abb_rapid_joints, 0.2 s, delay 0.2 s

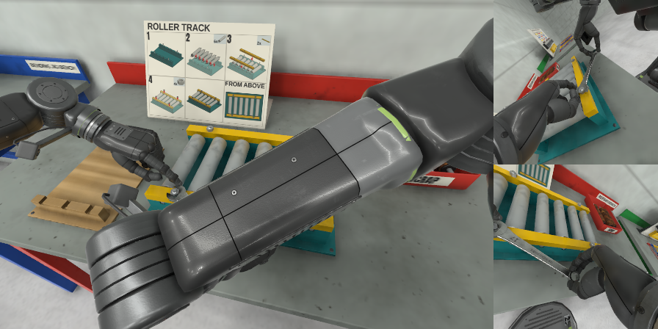R joints 122 -11 -95 116 88 -106 158, 317 81 80, 4 6 -100, 84 -54 1, 17, tips 15 30 124, 24 61 125, 7 64 125, -10 43 56, -22 42 50. L joints 116 73 -109 96 145 -70 -79, 443 290 79, 0 -26 -97, 0 97 -26, 0, tips 32 -78 95, 28 -109 121, 5 -40 64, -10 -38 59, -22 -37 55. Torso joints 176. Base. Camera 166 21 450, 68 16 -71, 20 -98 -3
T_ROB_R: MoveAbsJ [122.2,-10.7,-94.6,116.0,88.1,-105.9,157.6], vmax, fine, tool0;
T_ROB_R: g_MoveTo 16.7;
T_ROB_R: Set_thumb [15.1,30.5,124.0];
T_ROB_R: Set_index [24.3,60.6,124.8];
T_ROB_R: Set_middle [6.5,63.7,125.1];
T_ROB_R: Set_ring [-9.7,42.9,55.9];
T_ROB_R: Set_little [-22.4,41.5,50.4];
T_ROB_L: MoveAbsJ [116.1,73.4,-109.0,96.1,144.9,-70.2,-79.4], vmax, fine, tool0;
T_ROB_L: g_MoveTo 0.0;
T_ROB_L: Set_thumb [32.4,-78.2,94.7];
T_ROB_L: Set_index [28.4,-109.4,121.4];
T_ROB_L: Set_middle [5.4,-40.3,63.9];
T_ROB_L: Set_ring [-9.9,-37.8,58.9];
T_ROB_L: Set_little [-21.9,-37.2,54.7];
Set_torso [175.6];
Set_base [0.0,0.0,0.0];

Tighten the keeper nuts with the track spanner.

T_ROB_R: MoveAbsJ [122.0,-10.8,-94.5,114.6,90.5,-107.1,154.2], vmax, fine, tool0;
T_ROB_R: g_MoveTo 2.0;
T_ROB_R: Set_thumb [22.3,56.6,114.0];
T_ROB_R: Set_index [21.3,48.5,120.8];
T_ROB_R: Set_middle [5.5,49.0,118.4];
T_ROB_R: Set_ring [-9.8,43.0,55.8];
T_ROB_R: Set_little [-22.2,41.5,50.3];
T_ROB_L: MoveAbsJ [116.1,73.4,-109.0,96.3,144.8,-70.1,-79.3], vmax, fine, tool0;
T_ROB_L: Set_thumb [32.3,-78.0,94.3];
T_ROB_L: Set_index [28.3,-109.0,121.5];
T_ROB_L: Set_middle [5.4,-40.3,64.0];
T_ROB_L: Set_ring [-9.7,-37.2,58.4];
T_ROB_L: Set_little [-21.5,-37.3,55.0];
Set_base [0.2,0.0,0.0];
